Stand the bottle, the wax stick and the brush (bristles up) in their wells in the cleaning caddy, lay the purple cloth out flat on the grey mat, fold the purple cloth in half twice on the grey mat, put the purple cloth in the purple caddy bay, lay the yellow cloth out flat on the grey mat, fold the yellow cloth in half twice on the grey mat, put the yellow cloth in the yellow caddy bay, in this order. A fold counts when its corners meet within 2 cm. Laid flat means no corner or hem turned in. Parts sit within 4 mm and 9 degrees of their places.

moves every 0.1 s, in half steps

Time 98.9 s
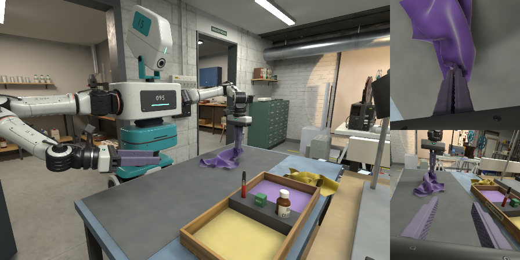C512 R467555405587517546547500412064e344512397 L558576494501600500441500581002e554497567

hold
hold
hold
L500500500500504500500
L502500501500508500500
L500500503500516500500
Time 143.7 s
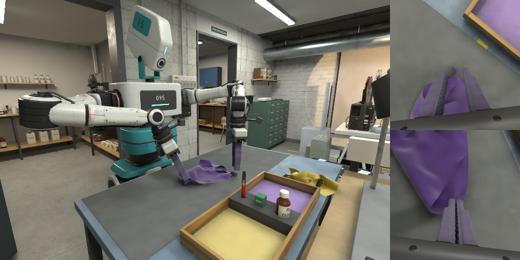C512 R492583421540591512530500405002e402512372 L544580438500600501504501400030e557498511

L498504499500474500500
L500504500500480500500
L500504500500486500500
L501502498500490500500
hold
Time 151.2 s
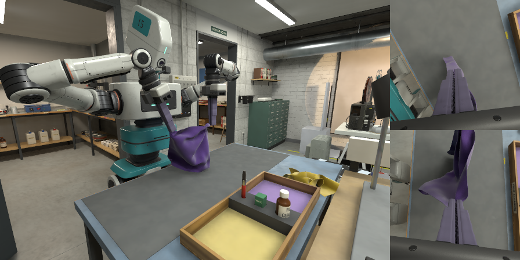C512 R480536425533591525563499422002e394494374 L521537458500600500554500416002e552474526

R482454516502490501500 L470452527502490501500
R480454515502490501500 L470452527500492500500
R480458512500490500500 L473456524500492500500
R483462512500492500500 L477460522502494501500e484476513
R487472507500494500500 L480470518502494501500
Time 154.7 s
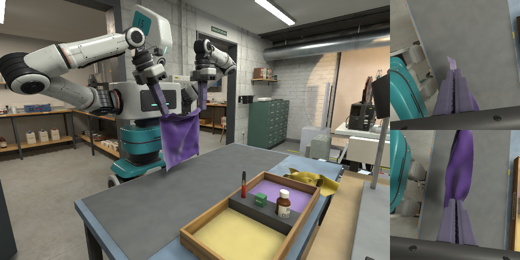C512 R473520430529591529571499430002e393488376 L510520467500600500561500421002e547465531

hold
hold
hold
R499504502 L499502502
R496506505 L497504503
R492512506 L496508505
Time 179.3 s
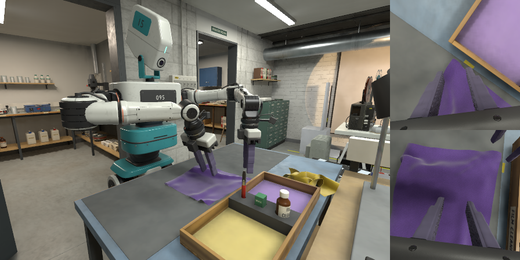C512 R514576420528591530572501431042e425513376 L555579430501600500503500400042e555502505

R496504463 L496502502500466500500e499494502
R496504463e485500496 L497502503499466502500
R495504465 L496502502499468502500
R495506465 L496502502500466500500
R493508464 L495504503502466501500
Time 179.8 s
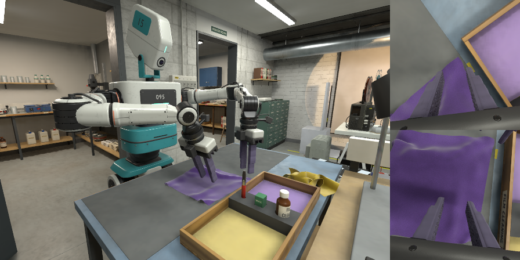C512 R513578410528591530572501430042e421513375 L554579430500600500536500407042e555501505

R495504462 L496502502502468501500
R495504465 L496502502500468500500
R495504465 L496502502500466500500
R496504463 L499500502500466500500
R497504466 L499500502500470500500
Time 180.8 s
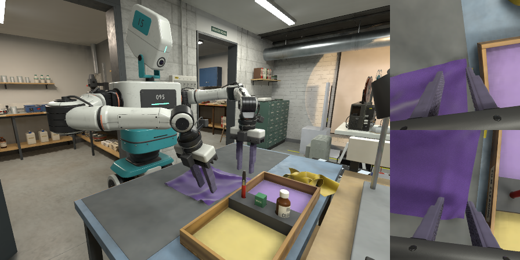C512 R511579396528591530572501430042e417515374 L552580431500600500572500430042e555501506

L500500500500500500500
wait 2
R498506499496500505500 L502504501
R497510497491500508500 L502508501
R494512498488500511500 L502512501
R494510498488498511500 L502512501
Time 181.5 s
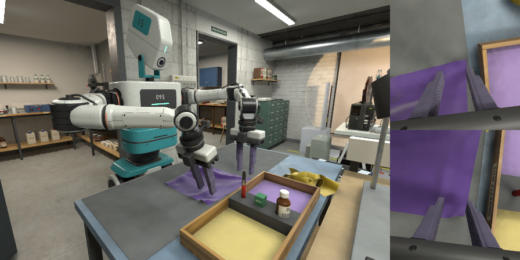C512 R511581396523594525572501430042e420514375 L553581431500600500572500430042e555502506

R495512496488500511500 L502510501
R494512498487500513500 L502510501
R496512499488500511500 L500512500
R496512499488500511500 L500512500e498498499
R494512498488500511500e526488509 L500510500
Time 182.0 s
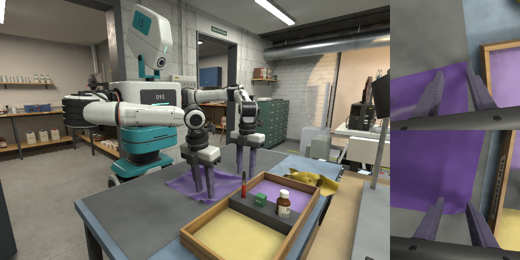C512 R509584395512598514572501431042e427512377 L553585431500600500572500431042e555503505

R494512498487500513500 L500508500
R497510497488500511500 L500510500
R497512497488500511500 L502512501
R497512497488500511500 L500512500
R497510500492500506500 L500512500
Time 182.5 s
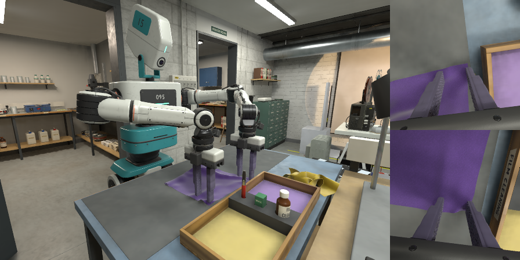C512 R508588395501600503572501430042e434509380 L553587432500600500572500430042e555504505

R498510499495500503500 L500510500
R500510497 L500506500
R500508500 L500506500
R500508503 L500508500
R500508503 L500508500
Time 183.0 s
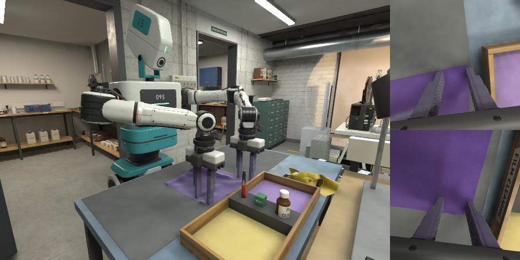C512 R508590394500600500572500430042e435510380 L553589432500600500572500430042e555505505

R500510500 L500510500
R500500500 L500500500
hold
hold
hold
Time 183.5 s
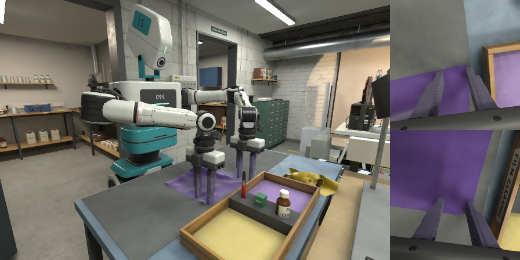C512 R508590394499600500572501430042e436510380 L553589432500600500572500430042e555505505

hold
hold
R500502500 L500502500
R500504500 L500504500
R500506500 L500506500
R500508500
hold
L500508500
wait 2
R500508500502500501490 L500508500500500500490
R500508500502500501490 L500508500500500500490
R500508500500500500490 L500508500500500500490
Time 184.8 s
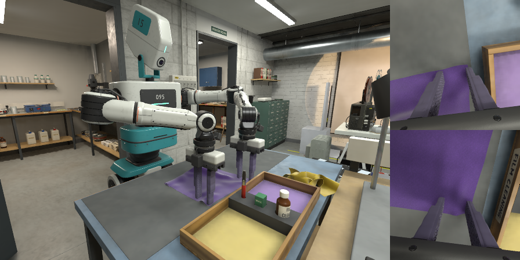C512 R508590394500600501572501430033e436510380 L553589432500600500572500430042e555505505

R499508502500500500490
R497508500502498501490 L500508500500500500490
R498508499502500501490 L500508500500500500490
R498508499499500502490 L500508500500500500490
R500508500499500502493 L500508500500500500490
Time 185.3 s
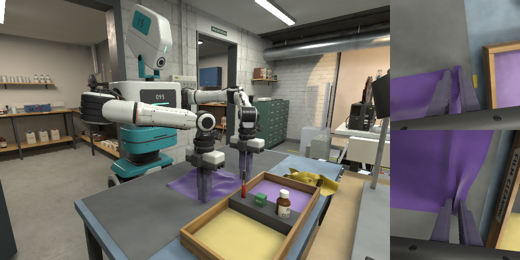C512 R508590394500600501572501430013e436510380 L553589432500600500572500430014e555505505

R500508500502500501494 L503508500500500500493
R497508500502500501495 L503508500500500500493
L500508500500500500495
hold
hold
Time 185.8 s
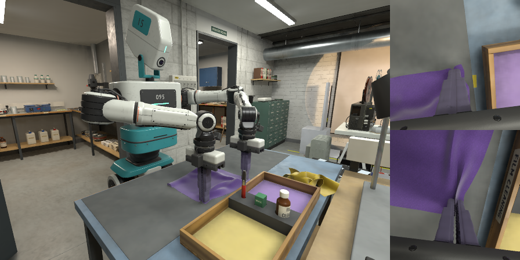C512 R508590395499600500572501430005e436510381 L553589431500600499572500430000e555505505

hold
L502508501
hold
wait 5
R500510500
hold
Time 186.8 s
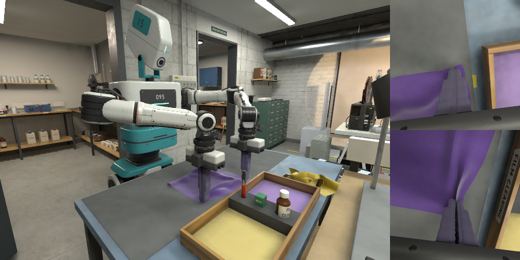C512 R508590395500600500572501430002e436510381 L553589431500600499572500430000e555505505

R498508499
L500510500
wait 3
L502506501
L502502501
L500494503
L499488502
L500486500
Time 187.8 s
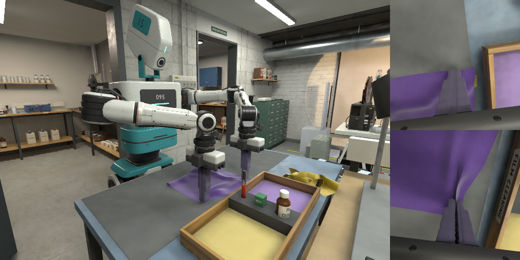C512 R508590395499600501572501430002e436510381 L553588432500600500572500430000e555505506

L501490498
L501494498
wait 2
L500502500
L500502500500500500540
L500502500500500500540
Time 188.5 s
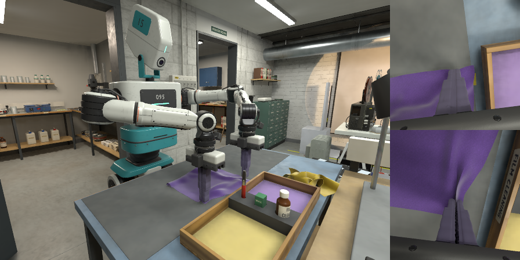C512 R508590394499600501572501430002e436510381 L553586432500600500572500430000e556504506

L500502500500500500540
L501500498500500500540
L501500498500500500522
hold
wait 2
L500502500
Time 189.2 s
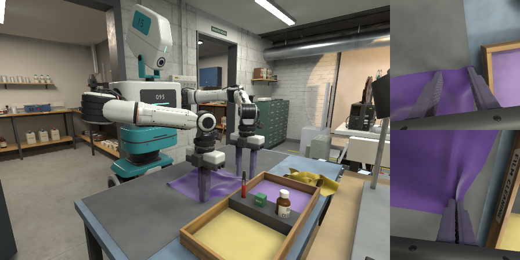C512 R508590394499600501572501430002e436510381 L553586432500600500572500430048e556504506

L500504497
L501508496
L499510494
L501510496
L500508497
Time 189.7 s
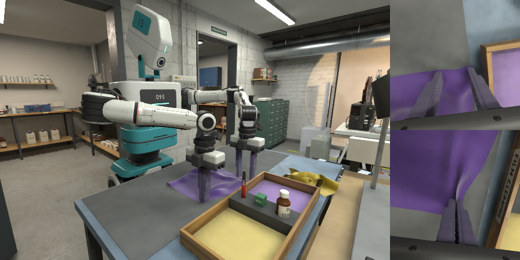C512 R508590394499600501572501430002e436510381 L553588431500600500572500430048e555505505

L501508498
L501510498
L501508498
R500500500 L500500500
hold
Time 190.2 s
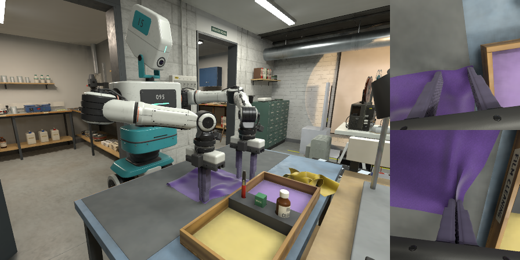C512 R508589394499600501572501430002e436510381 L553589431500600500572500430048e555506504

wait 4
L500502500500500500497
L500502500500500500508
L500504500
L500506500
L500506500500500500497
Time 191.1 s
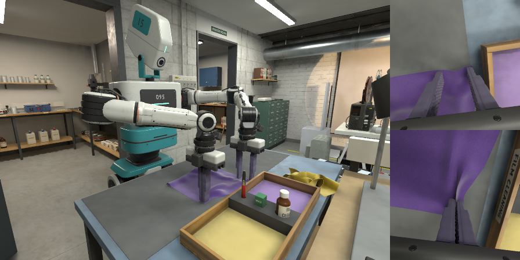C512 R508589395499600501572501430002e436510381 L553589431500600500572500430045e555506504

R501502498
hold
L500508500500500500508
L500506500500500500497
hold
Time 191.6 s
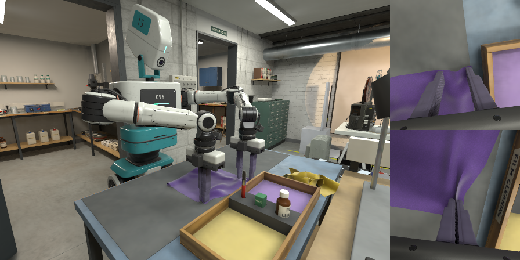C512 R508590394499600501572501430002e436510381 L553589431500600500572500430042e555506504

hold
hold
L502508501500500500497
hold
L500506500500500500497
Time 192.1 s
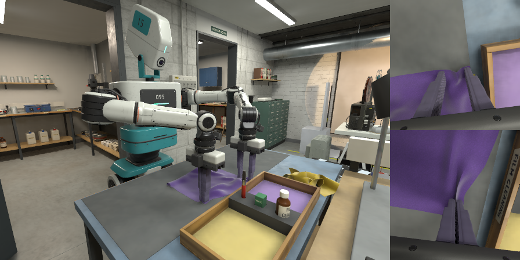C512 R508590394499600501572501430002e436510381 L553589431500600500572500430036e555506504

hold
L500506500501500498497
hold
L502506501500500500497
hold
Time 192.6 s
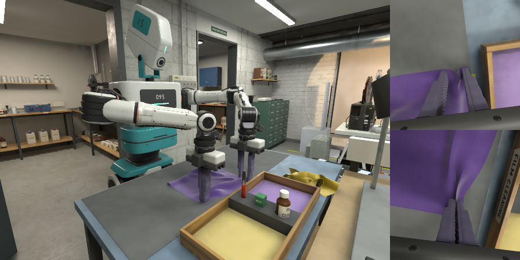C512 R508590394499600501572501430002e436510381 L553589431500600500572500430028e555506504

L500506500500500500497
hold
L502508501500500500497
hold
L500506500500500500497
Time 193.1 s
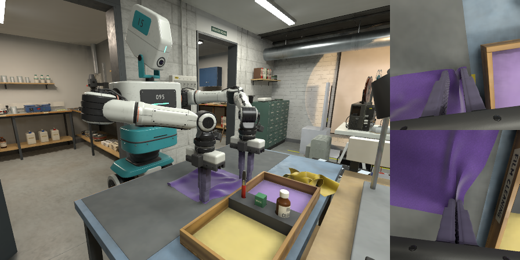C512 R508590394499600501572501430002e436510381 L553589431500600500572500431022e555506504

hold
L502506501500500500497
hold
L500506500500500500497
hold
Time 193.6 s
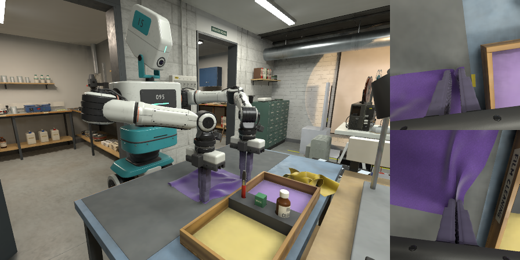C512 R508590394499600501572501430002e436510381 L553589431500600500572500431014e555506504

L500508500500500500497
hold
L502506501500500500497
hold
L499506502500500500497
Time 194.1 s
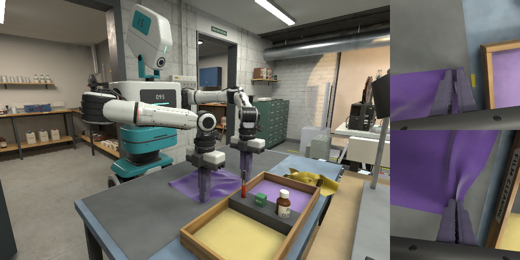C512 R508590394499600501572501430002e436510381 L553589431500600500572500431008e555506504

hold
hold
hold
hold
L502508501
hold
L499506502
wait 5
L502508501
hold
hold
L499506502
hold
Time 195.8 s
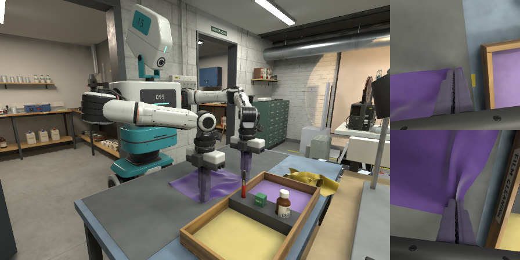C512 R508590394499600501572501430002e436510381 L553589431500600500572500431002e555506504

hold
L502506501
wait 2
R500498500500500500504 L500502503500500500497
R500492500 L499498502
R501484498 L497488500
R500476500 L496476502500500500504
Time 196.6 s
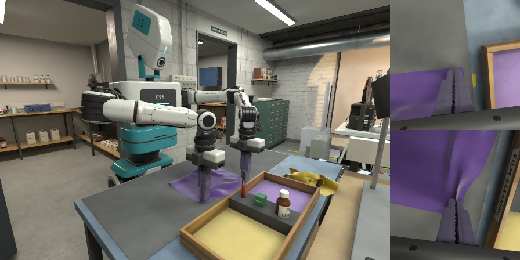C512 R508588394499600501572501430002e436509381 L552588431500600500572500431002e555506505

R498466499 L495464503
R498458499 L492458504
R497452500 L491452505
R497448500 L493450505
R498446499 L493448505
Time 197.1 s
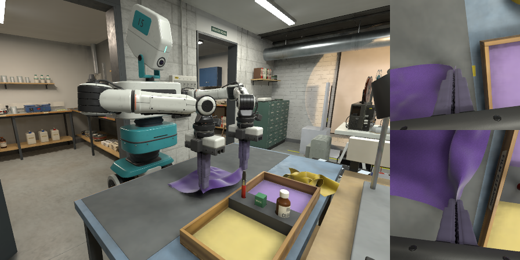C512 R508576394499600501572501430002e434504380 L551576432500600499572500431002e556500507

R500446500 L493448505e496468502
R498446499 L491446505
R497444500 L489448507
R496444499 L491448505
R496446499 L491448505
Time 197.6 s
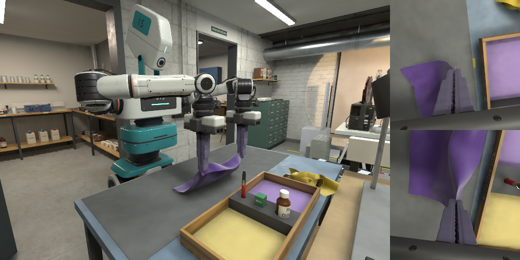C512 R507560394499600501572501430002e434497381 L548562434500600499572500431002e555493509

R497446497 L491450505
R498446499 L492450504
R503448497 L496450502
R507450495 L501450498e490472497
R509450492 L507450495
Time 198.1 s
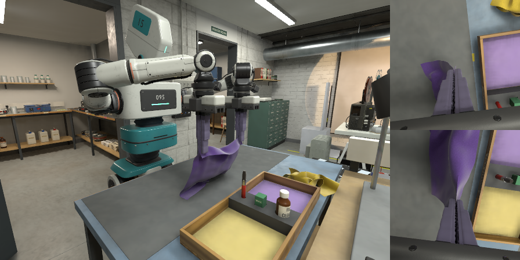C512 R507547393499600501572501430002e434490383 L547549434500600499572500431002e553486509

R509450489 L509450492
R513450484 L513452487
R515452481 L515454484
R515456481 L517458483
R515462484 L515464481
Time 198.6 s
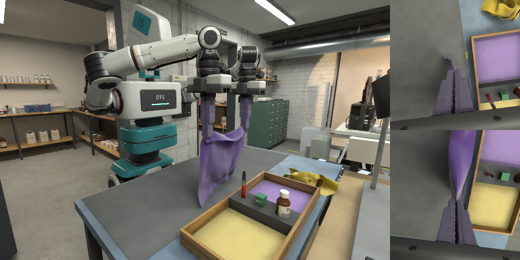C512 R511532389499600501572502430002e439484387 L550534431499600500572500431002e549482505

R513468487 L513470484
R509476489 L510476488
R506484492 L506484492
R504490495 L503492497
L501496498
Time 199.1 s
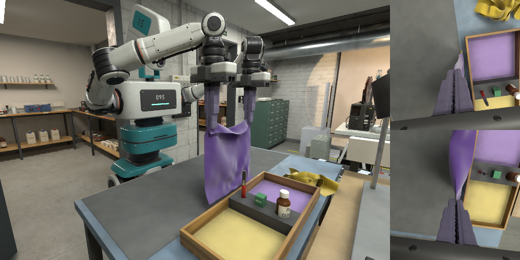C512 R513526386499600501572501430002e442482391 L553529428500600500572500431002e547480501

hold
hold
hold
hold
hold
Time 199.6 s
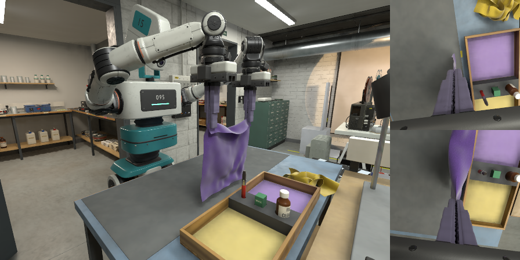C512 R513526386499600501572501430002e442482391 L553528428500600500572500431002e546480501

hold
hold
hold
hold
hold
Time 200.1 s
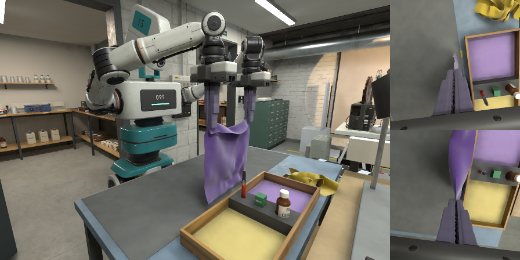C512 R513526386499600501572501430002e442482391 L553528428500600500572500431002e546480501

hold
hold
hold
hold
hold
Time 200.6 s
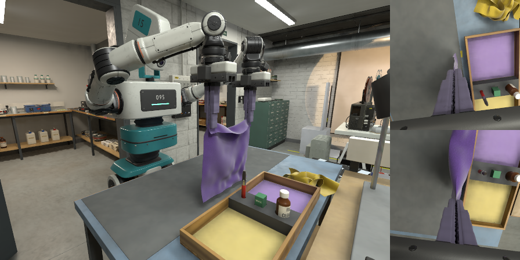C512 R513526386499600501572501430002e442482391 L553528428500600500572500431002e546480501

hold
hold
hold
hold
hold
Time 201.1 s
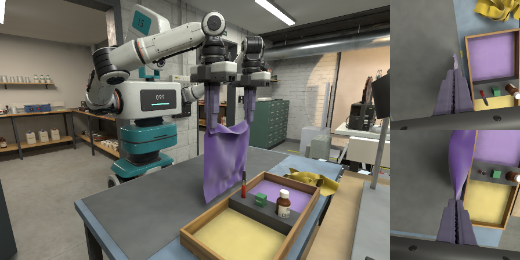C512 R513526386499600501572501430002e442482391 L553528428500600500572500431002e546480501

hold
hold
hold
hold
hold
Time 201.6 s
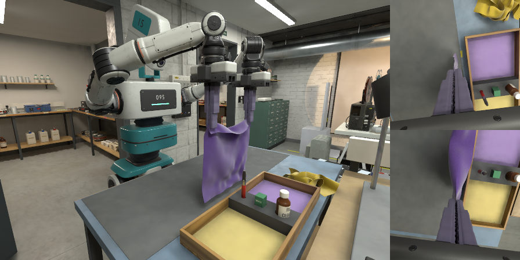C512 R513526386499600501572501430002e442482391 L553528428500600500572500431002e546480501

R501506498 L501506498
R503514497 L503512497
R504524495 L508524494e501504496
R505532494 L509532492
R503536497500500497500 L505534497
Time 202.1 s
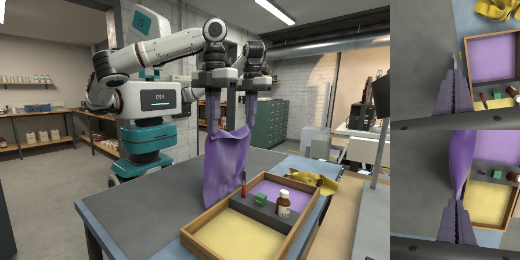C512 R514531385499600501572501430002e442484390 L554533427500600500572500431002e547481500

R495534503 L499534502
R482530516 L486530514
R472528529e468506479 L473526527
R465526536 L464524535
R461526538 L463524537
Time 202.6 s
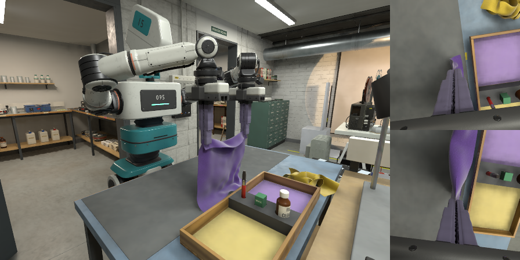C512 R508539391501600500572499430002e435487384 L549541432500600499572499431002e551484507

R460530537 L464526538e515500533
R464532535 L464530535
R466534532 L466534532
R470538530 L470538530
R470542530 L472540529
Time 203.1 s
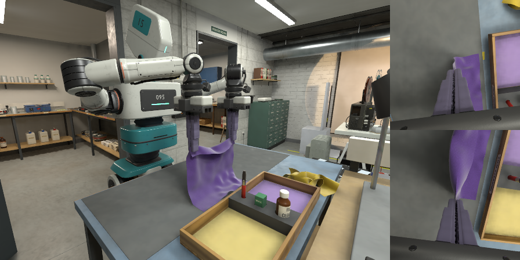C512 R499549400500600500572500430002e427491379 L539550441500600499572499431002e555486515

R469544532 L472540529
R469542532 L469542529
R471542533 L469544529
R470542530 L469544529e506510512
R470542527 L472542529
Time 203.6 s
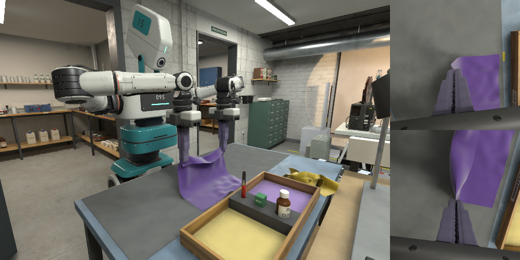C512 R490561409500600500572500430002e422496377 L531562449500600500572500431002e558490519

R471542526 L473540527
R474540525 L471540526
R477538525 L474536523
R477536522 L477532522
R475534521 L480530522
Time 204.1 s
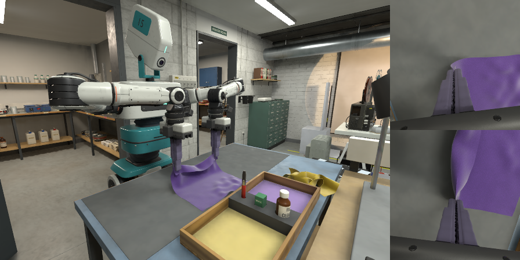C512 R483572416500600500572500430002e420501375 L524573456500600500572500431002e559494521

R476532519e494506498 L481528520
R478530521 L481528520
R480528522 L481530520
R478530521 L481532520
R479530519 L481530520
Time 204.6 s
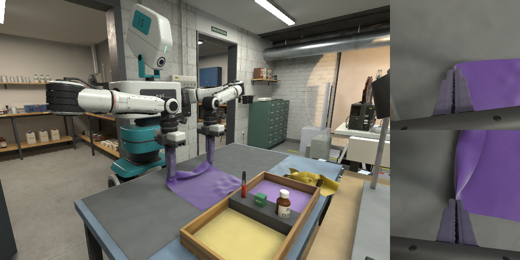C512 R477580421500600500572500430002e418504374 L519580461500600500572500431002e560498522

R481530520 L480528518
R481528520 L482526516
R486520514 L486520514e498502496
R491512508 L491512508
R496506502
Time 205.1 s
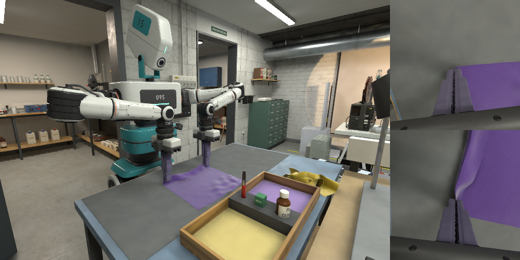C512 R472587426500600501572500430002e418507374 L514587465500600500572500431002e560500522

hold
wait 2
R500500500500500500540 L500500500500500500540
R500500500500500500540 L502500501500500500540
R500500500500500500540 L502500501500500500540
R500500500500500500540 L500500500500500500540
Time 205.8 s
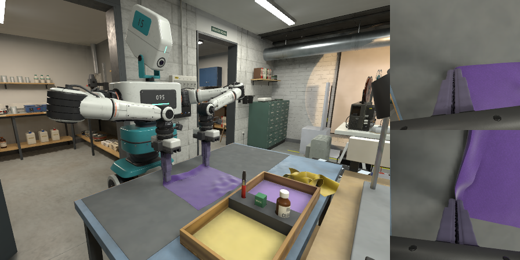C512 R472587426500600501572500430002e418507374 L514587466500600500572500431002e560500522

R500500500500500500537 L500500500500500500540
L500500500500500500527
hold
hold
hold
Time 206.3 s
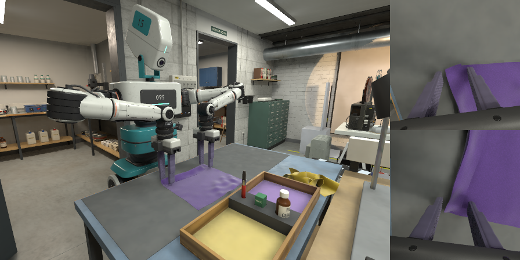C512 R472587426500600501572500430048e418507374 L514587466500600500572500431047e560500522

hold
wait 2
R497498503 L497500503
R495496506 L493498505
R488494511 L488492511
R483492515 L485488516503500500500
